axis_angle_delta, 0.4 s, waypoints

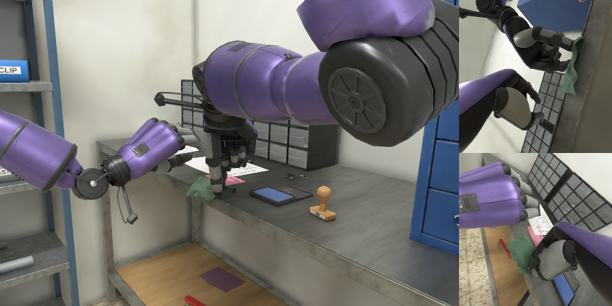R 584 -371 906, 1 0 -100, 100 -8 1, 6, tips 26 61 217, 27 111 219, 11 76 128, -17 71 114, -37 68 103. L 738 -258 966, 91 -37 -19, 7 60 -80, 13, tips 26 -54 217, 36 -109 219, 3 -77 130, -18 -71 116, -38 -68 104. Camera -349 -502 1207, 97 11 -22, 11 -99 1

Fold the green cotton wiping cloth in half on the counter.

right position: -0.1 0.0 -0.3; gripper: 0.9; thumb: 0.0 -0.3 0.1; index: 0.0 -0.1 -0.1; middle: 0.0 0.0 0.0; ring: 0.0 0.0 0.0; little: 0.0 0.0 0.0
left position: -2.3 1.7 -0.2; rotation: -0.60 0.65 -0.47 3.9; gripper: 1.9; thumb: 0.0 0.4 0.0; index: -0.1 -0.5 0.0; middle: -0.1 0.0 -0.1; ring: 0.0 0.0 0.0; little: 0.0 0.0 0.0
